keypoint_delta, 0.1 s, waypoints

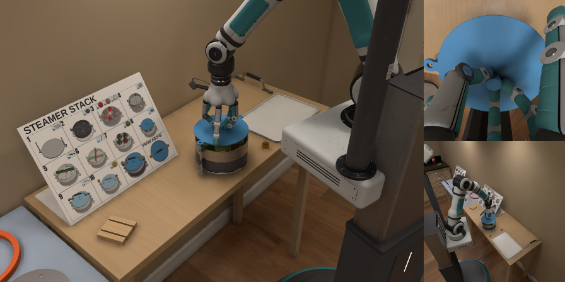R 17 748 1132, 0 100 -2, 99 0 14, 17, tips 0 -17 146, 100 -32 140, 10 13 146, -9 13 147, -100 -32 140. Base. Camera 1763, -1 58 81, 100 2 0

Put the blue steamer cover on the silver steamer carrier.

R500505500515499502487499498t500517490i501500500m492489493r508487492l500500500 B501500500
